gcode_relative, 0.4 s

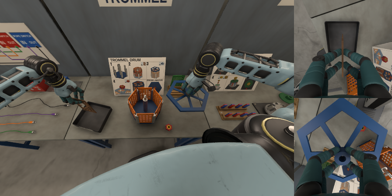R 353 -348 265, 0 0 -100, -20 98 0, 12, tips 19 -15 129, 19 13 130, -19 12 130, -19 -15 130. L 521 238 241, 0 0 -100, 83 -56 0, 0, tips 19 6 131, 19 -8 130, -19 -8 130, -19 6 130. Base. Camera 121 -25 694, 52 -18 -83, -33 -94 0

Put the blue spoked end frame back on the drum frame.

T1 G91 G1 X16.8 Y42.5 Z14.3 A0.0 B0.0 C0.0 S0.0
T1 M100 (index) 0.0 0.0 -1.0
